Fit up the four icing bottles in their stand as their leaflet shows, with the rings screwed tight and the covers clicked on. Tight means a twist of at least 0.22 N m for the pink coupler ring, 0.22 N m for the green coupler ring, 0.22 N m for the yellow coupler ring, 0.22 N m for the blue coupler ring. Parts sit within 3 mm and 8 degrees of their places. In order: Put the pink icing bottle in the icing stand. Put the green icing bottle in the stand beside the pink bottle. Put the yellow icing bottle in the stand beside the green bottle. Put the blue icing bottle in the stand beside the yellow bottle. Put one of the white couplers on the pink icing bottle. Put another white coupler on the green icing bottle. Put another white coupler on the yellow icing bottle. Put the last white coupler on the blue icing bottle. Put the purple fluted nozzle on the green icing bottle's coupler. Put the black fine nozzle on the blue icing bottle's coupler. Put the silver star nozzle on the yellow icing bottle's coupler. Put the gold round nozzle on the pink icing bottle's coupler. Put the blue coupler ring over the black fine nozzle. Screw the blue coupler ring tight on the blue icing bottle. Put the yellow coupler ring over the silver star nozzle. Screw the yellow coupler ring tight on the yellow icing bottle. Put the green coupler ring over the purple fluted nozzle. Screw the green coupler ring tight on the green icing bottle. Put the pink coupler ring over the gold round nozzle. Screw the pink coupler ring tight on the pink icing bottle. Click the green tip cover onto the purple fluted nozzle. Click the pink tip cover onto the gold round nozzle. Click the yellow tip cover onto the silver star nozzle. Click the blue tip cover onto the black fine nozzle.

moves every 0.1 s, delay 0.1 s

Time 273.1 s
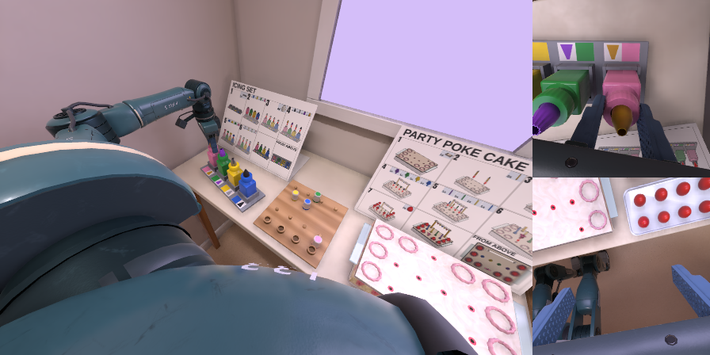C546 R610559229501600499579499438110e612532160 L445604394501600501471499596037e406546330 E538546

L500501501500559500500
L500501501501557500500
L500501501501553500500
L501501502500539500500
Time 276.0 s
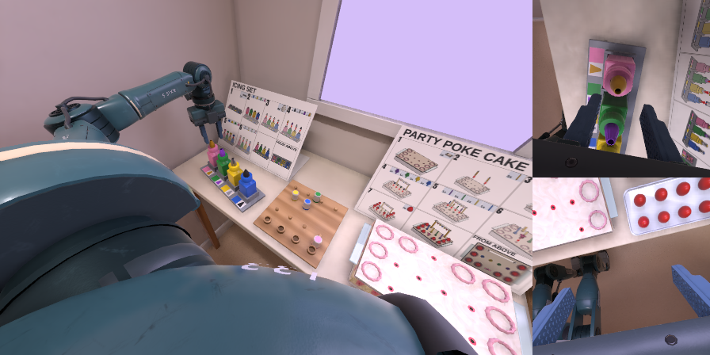C546 R610559229501600499579499438110e612532160 L452590391501600499579500561043e408544331 E538546

L547498479
L548501478
L549504478
L548507478500500500497
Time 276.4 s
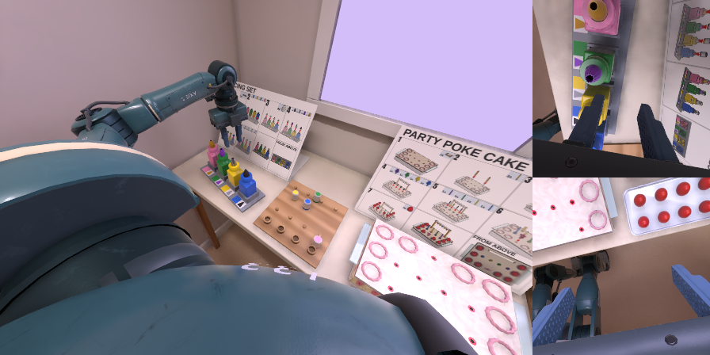C546 R610559229501600499579499438110e612532160 L473590381501600499579500561039e415549335 E538546

L548511478
L548514479
L548515480
L547517480
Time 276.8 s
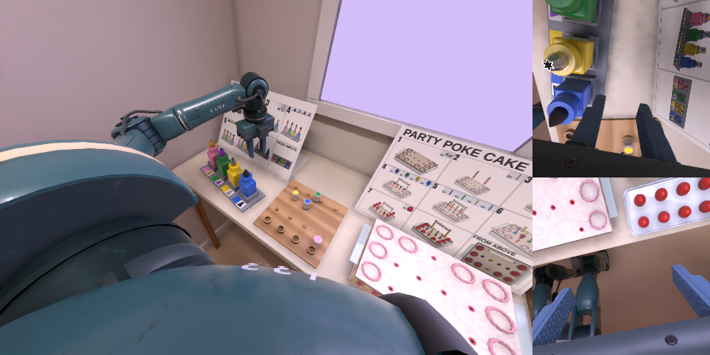C546 R610559229501600499579499438110e612532160 L494596372501600499579500561036e429556340 E538546

L545517480
L545517479
L545517478
L544516478
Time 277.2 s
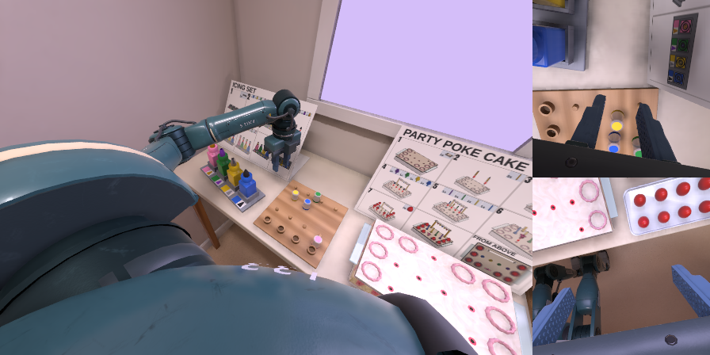C546 R610559229501600499579499438110e612532160 L515604363501600499579500561036e444563342 E538546

L545515478
L545514479
L543516481
L538517484
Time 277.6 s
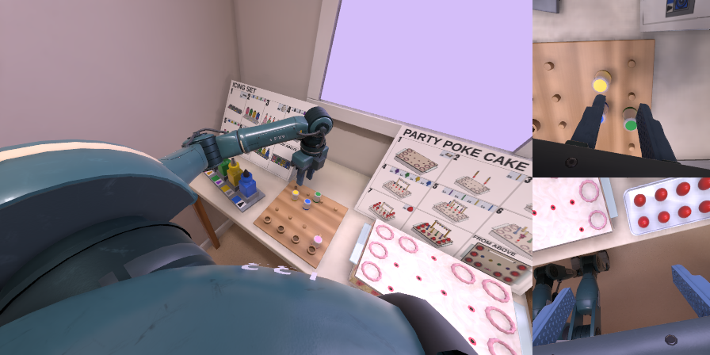C546 R610559229501600499579499438110e612532160 L534610354500600499579500561036e461567341 E538546

L528517488
L515515493
L506509497
hold
